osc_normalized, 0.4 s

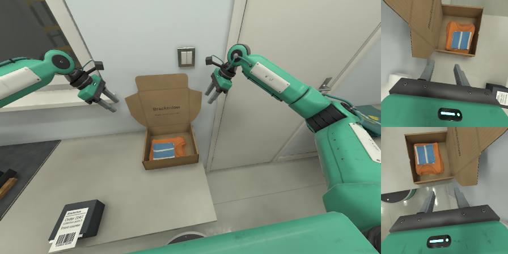R 664 -182 330, 16 42 -90, 98 1 18, 50. L 661 251 330, 16 -43 -89, -99 -1 -17, 50. Base. Camera 138 -12 645, 72 -11 -69, -15 -99 0

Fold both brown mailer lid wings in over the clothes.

[0.059, 0.011, 0.004, 0.001, 0.006, -0.003, 0.10, 0.058, -0.010, 0.005, 0.000, 0.000, 0.000, 0.08, 0.000, 0.000, 0.000]
